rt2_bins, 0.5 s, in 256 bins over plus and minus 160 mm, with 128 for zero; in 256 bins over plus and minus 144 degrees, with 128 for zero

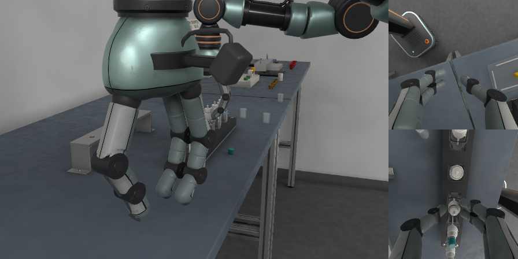R 390 -293 933, 0 0 -100, -99 16 0, 24, tips 0 -21 146, 12 20 146, -12 20 147. L 421 333 1013, 0 0 -100, 60 80 0, 26, tips 0 22 146, 12 -21 146, -12 -21 147. Base. Camera 374 656 1164, 5 -96 -28, -100 -5 0

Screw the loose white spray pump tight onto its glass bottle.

0 128 128 126 128 128 127 252 128 134 128 128 124 129 128 123 128 128 128 128 128 128 128 202 128 128 128 128 128 128 128 128 128 128 128 128
